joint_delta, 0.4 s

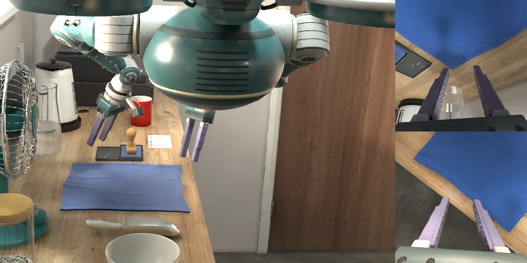R joints 60 1 -75 46 -102 80 -81, 345 6 93, -24 23 -94, 84 53 -8, 43. L joints 87 32 -125 86 -116 66 -56, 409 258 114, 23 36 -90, -83 56 1, 44. Torso joints 770. Camera -1272 170 697, 94 -11 -31, -10 -99 5

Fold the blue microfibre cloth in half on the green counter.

R451487440590366404855500 L412552498480487497691500 T502
